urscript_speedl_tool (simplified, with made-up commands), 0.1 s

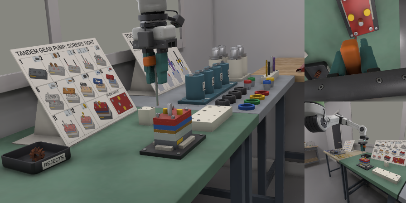R 2 148 934, 0 100 0, 83 0 -56, 21. Base. Camera 1169, -1 21 98, 100 6 0

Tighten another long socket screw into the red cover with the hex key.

speedl(in_tool([0.000, -0.002, 0.053, 0.04, -0.02, -0.06]), a=5)
rq_move(255)
set_base([0.000, 0.000, 0.00])
